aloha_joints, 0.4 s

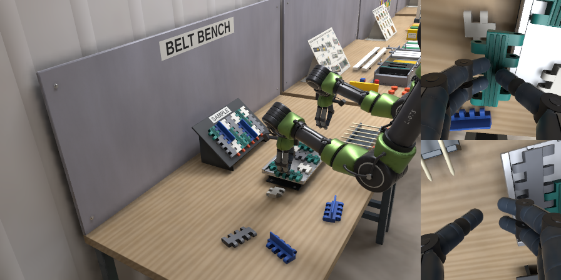R joints 6 13 94 -42 -105 -99, 526 -340 941, -1 0 -100, 15 99 0, 16, tips 0 -17 146, 12 16 147, -12 16 147. L joints -14 12 92 38 -92 111, 526 37 927, -1 1 -100, 2 -100 -1, 6, tips 0 14 145, 12 -9 147, -12 -9 147. Torso joints 719. Base. Camera 36 1111 1641, 54 -71 -45, -82 -57 -8
[-0.252, 0.215, 1.607, 0.663, -1.602, 1.938, 0.05, 0.000, 0.014, 0.145, 0.012, -0.009, 0.147, -0.012, -0.009, 0.147, 0.108, 0.221, 1.640, -0.726, -1.825, -1.728, 0.13, 0.000, -0.017, 0.146, 0.012, 0.016, 0.147, -0.012, 0.016, 0.147, 0.719, 0.000, 0.000, 0.000]

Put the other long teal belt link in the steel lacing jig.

[-0.489, 0.357, 1.406, 0.608, -1.418, 2.074, 0.00, 0.000, -0.001, 0.138, 0.012, 0.004, 0.141, -0.012, 0.004, 0.141, 0.108, 0.221, 1.640, -0.725, -1.825, -1.728, 0.13, 0.000, -0.017, 0.146, 0.012, 0.016, 0.147, -0.012, 0.016, 0.147, 0.719, 0.000, 0.000, 0.000]
